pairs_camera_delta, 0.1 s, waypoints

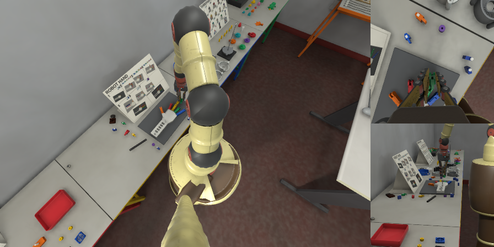R -27 -194 1074, -1 40 92, 99 15 -6, 16. Camera 974, 0 -40 -91

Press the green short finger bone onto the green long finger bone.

position x=+1 y=+11 z=-5 rotation rx=-0.6 ry=+4.1 rz=+9.2 grip=-16
